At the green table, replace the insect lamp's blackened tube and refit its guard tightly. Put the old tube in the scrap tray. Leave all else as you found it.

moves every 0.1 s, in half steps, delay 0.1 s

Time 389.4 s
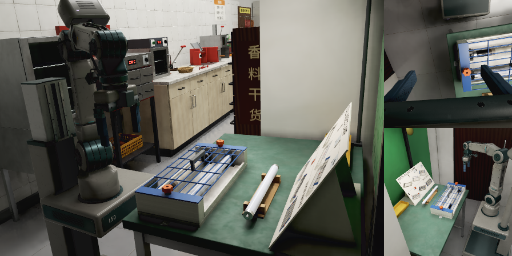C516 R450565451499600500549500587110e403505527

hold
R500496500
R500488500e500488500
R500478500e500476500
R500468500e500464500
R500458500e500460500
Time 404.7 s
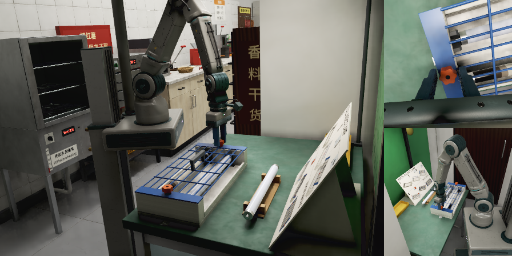C516 R518606545500600500442500418037e494468577

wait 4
R500500500500500500490
hold
hold
R500500500500452500500
R500500500498402499500
R500500500498380499500
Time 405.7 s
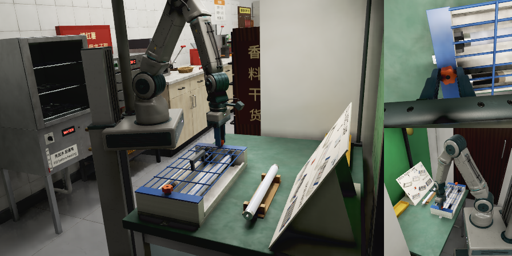C516 R518606545500600500473500404028e492468575

R498500499497380501500
R498500499497380501500
R499500497497380501500
R499500497500380500500
R497500497500380500500e475500469
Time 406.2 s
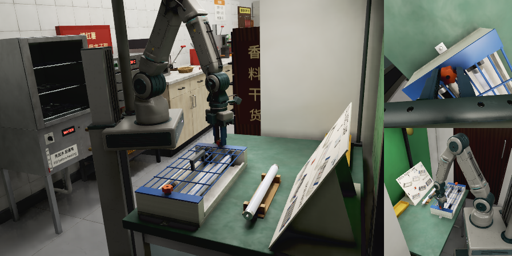C516 R518606545500600500573500432028e487467569

R498500495497380501500
R498500495497380501500
R498500495499380502500
R498500495499380502500e477504465
R498500495499380502500
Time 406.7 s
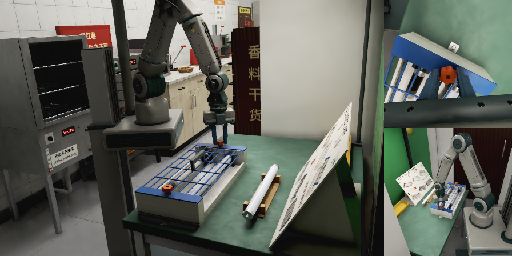C516 R518606545500600501594500535028e481468561

R498500495499380502500
R498500495499380502500
R498502495499380502500
R498502495497378501500e479510466
R498502495497378501500
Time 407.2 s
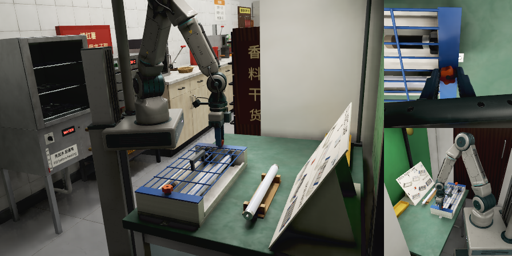C516 R518606545500600501511499599028e475470552

R498502495497380501500
R498502495497380501500
R497502497499380502500e474518462
R497504497499380502500
R497504497499380502500e473524458
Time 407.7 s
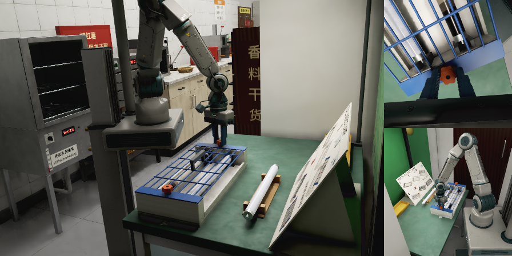C516 R519605545500600501417500555028e468474543

R497504497499380502500
R496504499499380502500e474530456
R494504498499380504500
R494504498499380504500
R494504498499380504500e476538456
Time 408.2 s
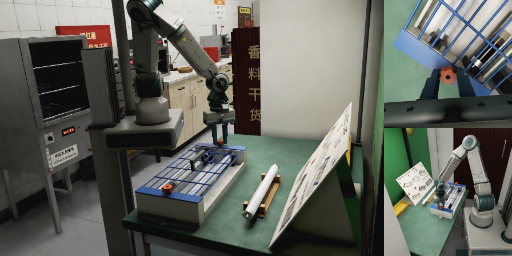C516 R519605545501600500413501451028e461481532

R494506498500378504500
R494506498500386504500
R494506498499428502500
R493506497499474502500
hold
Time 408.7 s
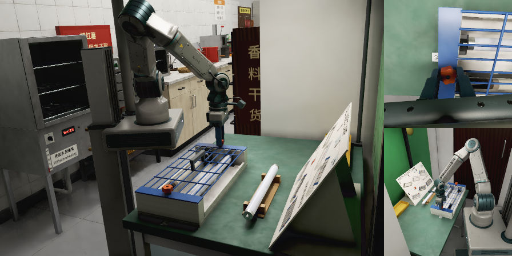C516 R519605545501600501471501404028e456487525

hold
R496502499499518502516
R498500499499542502500
R501498503499576502500e519478522
R501498503498606499500
